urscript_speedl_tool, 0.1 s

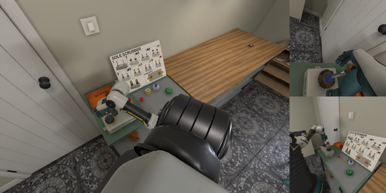R -216 616 344, 0 100 0, -100 0 -2, 71, tips 15 4 125, 24 89 126, 6 90 125, -10 40 66, -22 39 59. Base. Head -57 52. Camera 750, 0 79 61, 100 0 0

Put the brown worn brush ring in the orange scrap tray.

speedl(in_tool([0.000, -0.003, 0.072, 0.00, 0.00, 0.00]), a=5)
rq_move(87)
set_thumb([0.000, 0.020, 0.000])
set_index([0.000, -0.010, 0.000])
set_middle([0.000, -0.010, 0.000])
set_ring([0.000, 0.000, 0.000])
set_little([0.000, 0.000, 0.000])
set_base([0.000, 0.000, 0.00])
set_head([0.00, 0.00])
